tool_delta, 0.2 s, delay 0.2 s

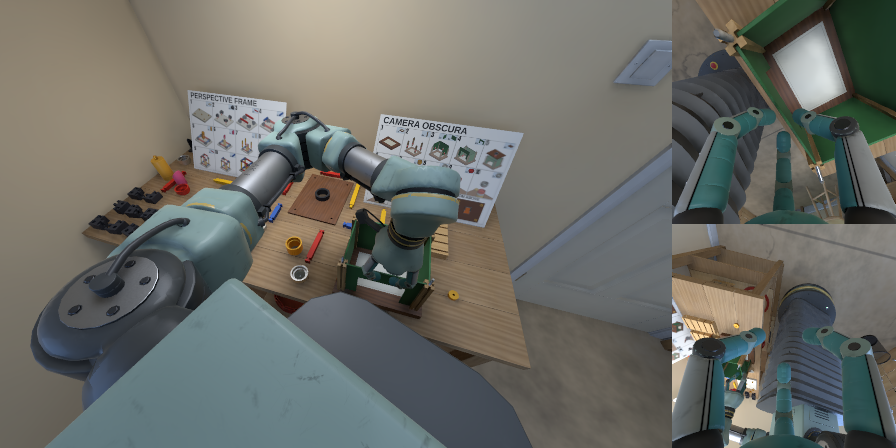R 528 277 -67, -24 96 17, -58 0 -82, 49, tips 0 -33 147, 28 16 147, -28 16 146. L 106 437 226, -3 100 6, 29 -5 96, 24, tips 0 20 147, 17 -10 147, -17 -10 146. Base. Head 35 50. Camera 599, 0 77 64, 100 0 0

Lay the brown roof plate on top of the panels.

R500500500500500500501t500501500i500500500m500500500 L529552452500500500518t500512499i511494500m489494500 B500500500
